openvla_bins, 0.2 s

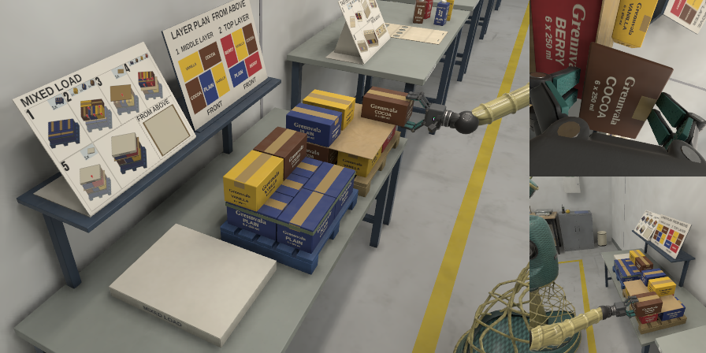R 552 -263 1870, -88 -26 40, -1 -83 -56, 112. Base. Camera 1040, 0 -83 -56

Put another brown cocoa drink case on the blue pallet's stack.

128 128 128 128 127 128 164 128 128 128
